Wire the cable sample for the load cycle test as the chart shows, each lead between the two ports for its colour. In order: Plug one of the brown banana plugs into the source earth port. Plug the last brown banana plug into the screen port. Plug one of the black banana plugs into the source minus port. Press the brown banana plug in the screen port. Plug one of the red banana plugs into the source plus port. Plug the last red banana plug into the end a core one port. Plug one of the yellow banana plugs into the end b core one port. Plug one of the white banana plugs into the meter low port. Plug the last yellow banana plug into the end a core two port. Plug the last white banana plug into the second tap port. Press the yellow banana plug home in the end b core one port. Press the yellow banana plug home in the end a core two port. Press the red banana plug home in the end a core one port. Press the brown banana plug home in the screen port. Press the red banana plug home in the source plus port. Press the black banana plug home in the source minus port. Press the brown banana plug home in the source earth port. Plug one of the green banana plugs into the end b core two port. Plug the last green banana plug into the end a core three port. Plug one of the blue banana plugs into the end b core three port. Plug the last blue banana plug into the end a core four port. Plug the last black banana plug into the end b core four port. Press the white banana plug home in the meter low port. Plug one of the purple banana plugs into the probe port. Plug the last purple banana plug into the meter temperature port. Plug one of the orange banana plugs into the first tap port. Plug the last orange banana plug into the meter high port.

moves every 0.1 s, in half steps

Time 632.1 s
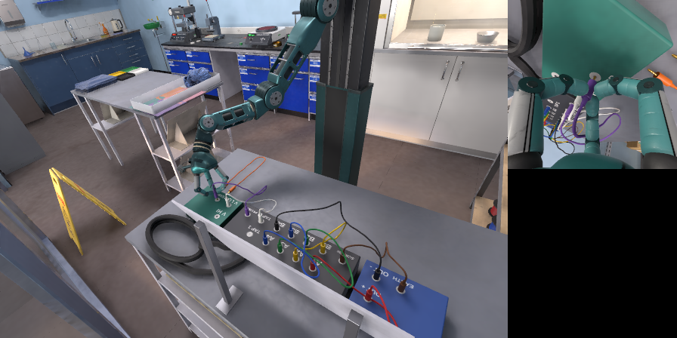C537 R443651417520591464565515575011t500485637i510506635m487507636e500593483

hold
hold
Rt500501499m501499499
Rt500500499m501500500
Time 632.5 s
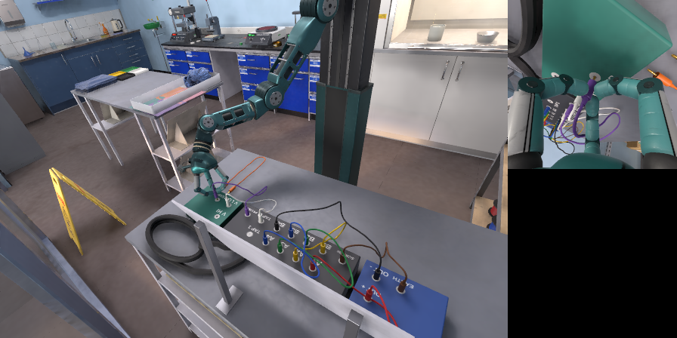C537 R443651417520591464565515575011t500485637i510506635m487507636e500593483

Rt500499500i501501500m499500500
Rt500498500i502501500m498501500
Rt500497500i503502500m498501500
Rt500497500i503502500m497502500
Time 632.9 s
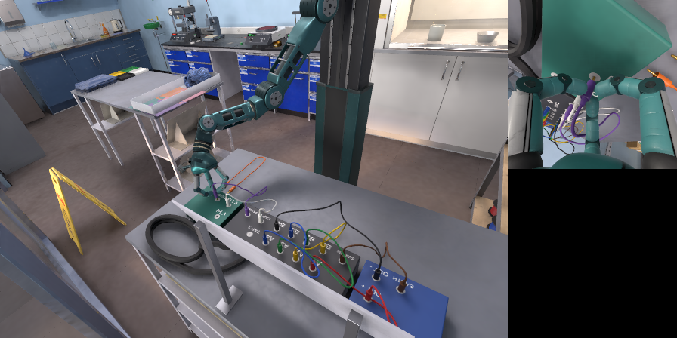C537 R443651417520591464565515575015t500483637i512507635m485508637e500593483

Rt500497500i503502500m497502500
hold
hold
hold
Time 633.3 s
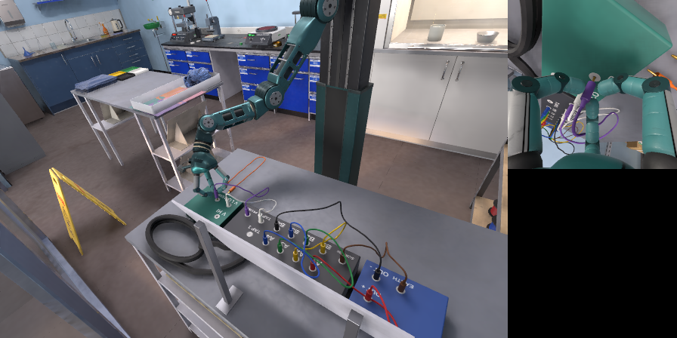C537 R443651417520591464565515575021t500480636i515509635m483510637e500593483

R500498498504498502500i502501501
R502498498508496505500
R502500496511494509500
R502500496515490511500
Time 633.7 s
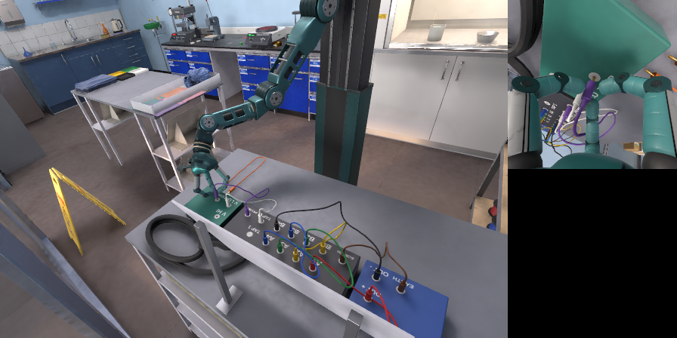C537 R443651417519593468563514577023t500480636i516509636m482510637e500593482

R502498494519488514500
R502498494521488516500
R502498494521488516500
R502498494519486516500
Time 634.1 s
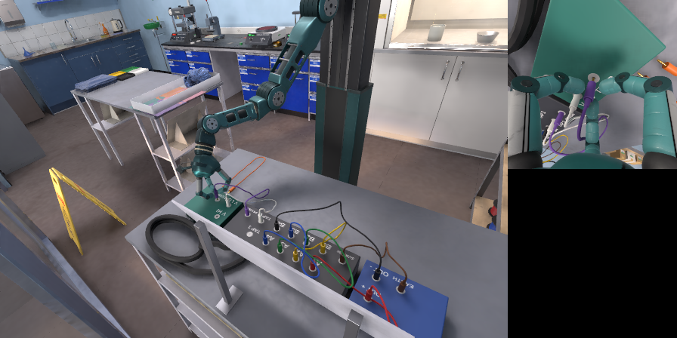C537 R443651416510598485554508584023t500480636i516509636m482510637e501592477

R502500494517488513500
R502500496513492509500
R500498498510496507500
R500498498
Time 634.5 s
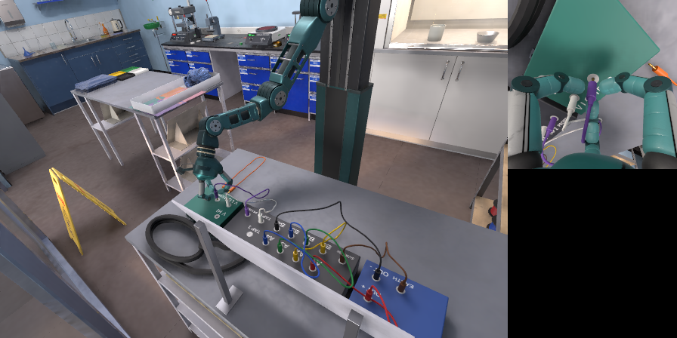C537 R443651415503600495548503588023t500480636i516509636m482510637e502590474

hold
hold
R502500500t500503500i498499500m503499500
Rt500505500i496498500m504497500
Rt500505500
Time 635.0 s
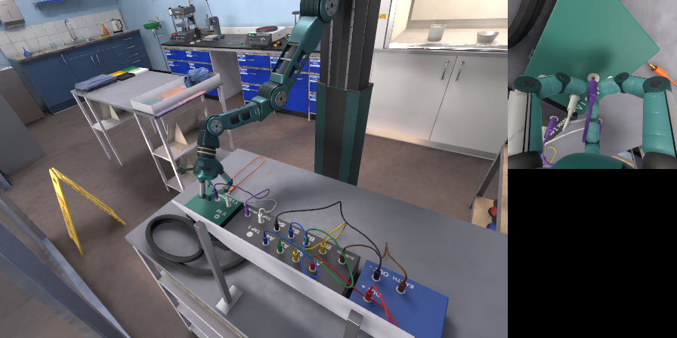C537 R444651415502600496547502588020t500482637i516509636m484510637e503591474

R502500500t500504500i496498500m505497500
Rt500504500i496498500m505497500
Rt500504500i496498500m505497500
Rt500499500i498499500m500500499
